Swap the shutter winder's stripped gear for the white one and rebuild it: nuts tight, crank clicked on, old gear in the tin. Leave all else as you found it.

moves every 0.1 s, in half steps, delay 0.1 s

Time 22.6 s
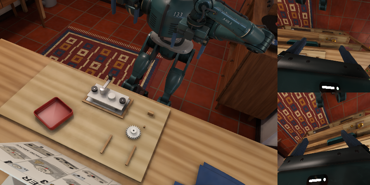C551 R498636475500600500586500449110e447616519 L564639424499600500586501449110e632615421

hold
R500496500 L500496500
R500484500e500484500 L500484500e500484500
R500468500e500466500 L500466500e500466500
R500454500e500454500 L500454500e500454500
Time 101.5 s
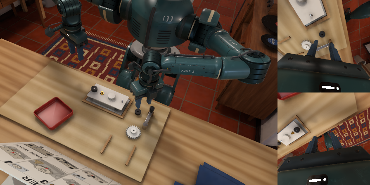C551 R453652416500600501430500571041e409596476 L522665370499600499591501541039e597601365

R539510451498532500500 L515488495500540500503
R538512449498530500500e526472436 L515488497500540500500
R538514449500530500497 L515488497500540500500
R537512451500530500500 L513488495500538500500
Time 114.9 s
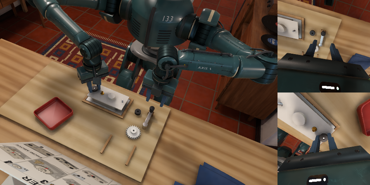C551 R471674393500600500426500433026e418602444 L531657368499600500592501461045e607602366

R502500498500390500500
R502500500500390500500
R502500500500390500500e498508500
R502500500500390500500
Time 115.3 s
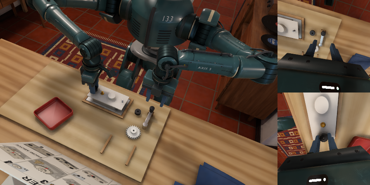C551 R471674393500600500497500400026e417605444 L531657368499600500592501461045e607602366

R502500500500390500500
R502500500500388500500e500506498
R502500500500388500500
R502500500500390500500
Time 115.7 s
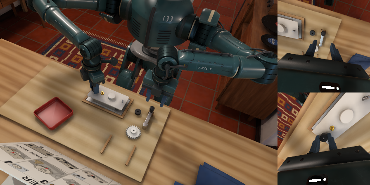C551 R471674393500600500570500429026e417607444 L531657368499600500592501461045e607602366

R502500502500390500500
R502498502500390500500e498504502
R502498502500390500500
R502498502500392500500
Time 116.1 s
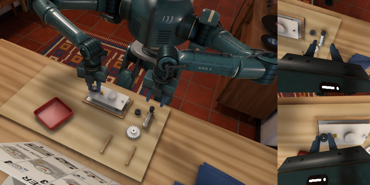C551 R471674393500600500600500501026e417608444 L531657367499600500592501461045e607602366

R500498502500412500500
R500498502500436500500
R500498502500466500500
R500498502500488500500
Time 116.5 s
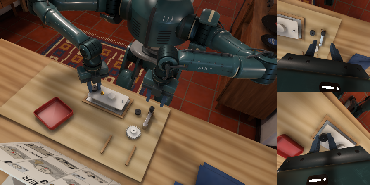C551 R471674393500600500588500548026e416610444 L531657367499600500592501461045e607602366

hold
hold
R500498502500500500514
R500498502500500500507
